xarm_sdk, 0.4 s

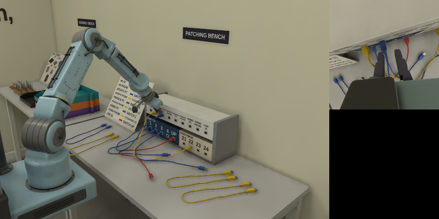R 678 140 930, 54 -5 -84, -9 -100 0, 22. Base. Camera -251 -969 1446, 62 71 -33, 75 -66 0
arm.set_servo_cartesian([677.6, 139.7, 930.2, -179.7, -33.1, -5.3])
arm.set_gripper_position(260)
base.move(0.0, 0.0, 0.0)

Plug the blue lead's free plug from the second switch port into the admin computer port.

arm.set_servo_cartesian([650.2, 93.0, 893.5, -179.3, -30.1, -20.4])
